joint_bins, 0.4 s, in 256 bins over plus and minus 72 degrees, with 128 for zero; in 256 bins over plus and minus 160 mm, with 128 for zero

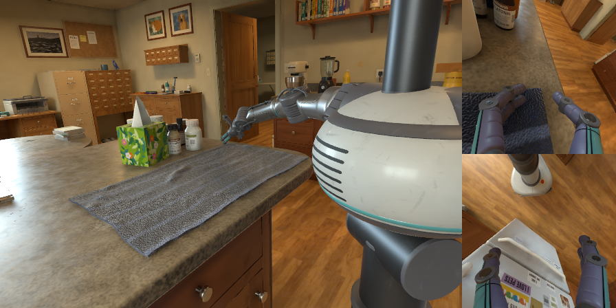R joints 149 -8 56 83 -22 -75 -30, 270 55 1098, 0 0 -100, 0 100 0, 83, tips 0 -50 96, 8 49 97, -8 49 97. L joints 56 89 -32 44 118 -26 56, -167 736 945, -27 79 -56, 82 49 30, 30, tips 0 21 96, 8 -20 96, -8 -20 97. Torso joints 330. Camera -282 -329 1197, 11 95 -28, 99 -13 -5

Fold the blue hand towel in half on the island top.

128 128 128 128 128 128 128 255 128 128 128 128 128 128 128 128 128 105 113 111 142 153 107 141 107 128 129 128 128 127 128 128 126 128 128
